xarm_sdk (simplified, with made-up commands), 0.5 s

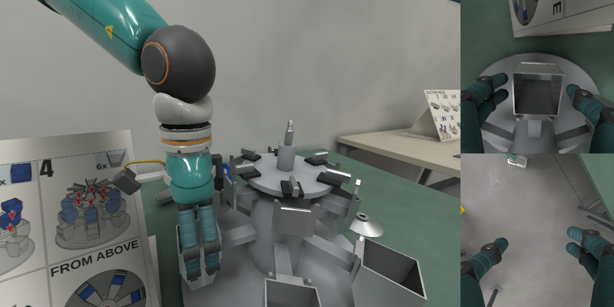R 298 -409 388, -1 0 -100, 97 26 -1, 76, tips 0 -47 145, 12 46 147, -12 46 146. L 327 187 110, -1 0 -100, 65 76 -1, 75, tips 0 47 146, 12 -45 147, -12 -46 147. Base. Head 30 21. Camera 188 47 323, 81 47 -36, 50 -87 0
right.set_servo_cartesian([298.4, -409.0, 388.2, -179.5, -0.1, 104.8])
right.set_gripper_position(512)
right.move_thumb(0.0, -47.1, 145.2)
right.move_index(11.5, 45.9, 146.6)
right.move_middle(-11.5, 45.9, 146.4)
left.set_servo_cartesian([326.7, 187.2, 110.0, -179.7, -0.3, 139.8])
left.set_gripper_position(508)
left.move_thumb(0.0, 46.7, 145.6)
left.move_index(11.5, -45.4, 147.0)
left.move_middle(-11.5, -46.0, 146.7)
base.move(0.0, 0.0, 0.0)
head.move(30.1, 21.0)

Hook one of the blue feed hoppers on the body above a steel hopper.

right.set_servo_cartesian([298.2, -409.0, 388.4, -179.5, -0.1, 104.8])
right.set_gripper_position(513)
right.move_thumb(0.0, -47.4, 145.2)
right.move_index(11.5, 45.5, 146.5)
right.move_middle(-11.5, 46.2, 146.4)
left.set_servo_cartesian([342.1, 213.3, 196.8, -179.6, 0.0, 144.3])
left.set_gripper_position(510)
left.move_thumb(0.0, 47.1, 145.6)
left.move_index(11.5, -45.9, 147.0)
left.move_middle(-11.5, -46.5, 146.7)
base.move(0.1, -0.1, 0.0)
